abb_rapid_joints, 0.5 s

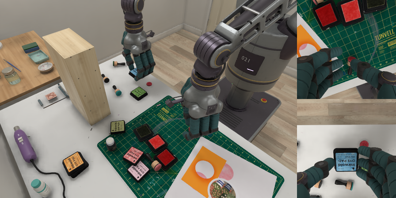R joints 20 47 16 81 -39 56 -76, 778 -349 82, 1 0 -100, 0 100 0, 64, tips 0 -48 232, 37 44 235, 0 44 235, -37 42 235. L joints -10 60 -6 64 -16 61 81, 853 96 92, -1 -1 -100, -42 -91 1, 20, tips 0 25 230, 37 -24 234, 0 -23 234, -37 -23 234. Torso joints 18. Camera 1273 311 707, -46 -52 -72, -75 67 -1
T_ROB_R: MoveAbsJ [20.1,46.6,15.9,81.1,-38.8,55.9,-76.4], vmax, fine, tool0;
T_ROB_R: g_MoveTo 63.6;
T_ROB_R: Set_thumb [0.0,-47.7,231.7];
T_ROB_R: Set_index [36.8,43.6,234.7];
T_ROB_R: Set_middle [0.0,44.1,234.8];
T_ROB_R: Set_ring [-36.8,41.9,234.6];
T_ROB_L: MoveAbsJ [-10.2,59.8,-5.9,63.5,-16.5,60.7,81.1], vmax, fine, tool0;
T_ROB_L: g_MoveTo 19.9;
T_ROB_L: Set_thumb [0.0,25.2,230.4];
T_ROB_L: Set_index [36.8,-23.5,234.0];
T_ROB_L: Set_middle [0.0,-23.0,234.3];
T_ROB_L: Set_ring [-36.8,-22.6,233.7];
Set_torso [17.7];

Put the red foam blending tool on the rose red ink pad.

T_ROB_R: MoveAbsJ [22.4,46.1,15.8,80.0,-38.0,56.2,-79.8], vmax, fine, tool0;
T_ROB_R: g_MoveTo 48.8;
T_ROB_R: Set_thumb [0.0,-44.3,231.3];
T_ROB_R: Set_index [36.9,41.9,234.5];
T_ROB_R: Set_middle [0.0,40.7,234.3];
T_ROB_R: Set_ring [-36.9,40.9,234.5];
T_ROB_L: MoveAbsJ [-10.5,56.2,-5.3,71.2,-18.1,56.6,77.5], vmax, fine, tool0;
T_ROB_L: g_MoveTo 13.8;
T_ROB_L: Set_thumb [0.0,22.1,230.6];
T_ROB_L: Set_index [36.9,-21.6,234.3];
T_ROB_L: Set_middle [0.0,-19.9,234.3];
T_ROB_L: Set_ring [-36.9,-20.5,234.3];
